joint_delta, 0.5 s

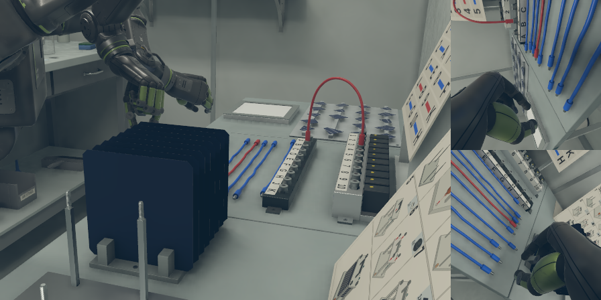R joints 121 5 -110 131 97 -98 144, 297 -79 128, -13 -23 -97, 85 -53 1, 8, tips 14 30 124, 15 63 125, 6 43 74, -10 40 66, -22 39 60. L joints 97 41 -120 129 20 -92 51, 479 219 83, 41 69 -60, -86 51 0, 7, tips 14 -31 124, 16 -63 125, 7 -43 74, -10 -40 66, -21 -39 60. Torso joints 372. Base. Camera 212 -1072 391, 24 92 -31, 97 -25 2

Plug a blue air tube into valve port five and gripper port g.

R496501499506498505507499t500499500i499501500m500500500r500500499l500500500 L499497482500484499512500t500500499i499500500m499500499r500500500l500500500 B500500500
